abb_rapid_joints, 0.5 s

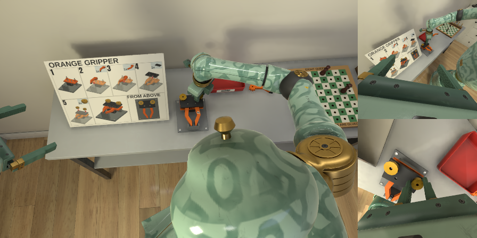R joints 58 39 -70 90 94 -103 -124, 478 -225 87, 0 0 -100, 40 -92 0, 28. L joints 51 72 -17 113 -86 91 -68, 423 266 466, 27 -77 -57, -96 -24 -13, 110. Torso joints 382. Base. Camera 97 67 993, 34 -17 -93, -47 -88 -1
T_ROB_R: MoveAbsJ [58.0,38.9,-70.2,90.0,94.0,-102.9,-124.2], vmax, fine, tool0;
T_ROB_R: g_MoveTo 28.3;
T_ROB_L: MoveAbsJ [51.5,71.7,-17.3,113.2,-86.4,91.1,-67.8], vmax, fine, tool0;
T_ROB_L: g_MoveTo 110.0;
Set_torso [382.3];
Set_base [0.0,0.0,0.0];

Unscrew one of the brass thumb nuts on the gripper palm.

T_ROB_R: MoveAbsJ [57.5,38.9,-69.4,90.1,93.9,-102.9,-151.8], vmax, fine, tool0;
T_ROB_R: g_MoveTo 38.3;
Set_base [0.2,0.2,0.0];
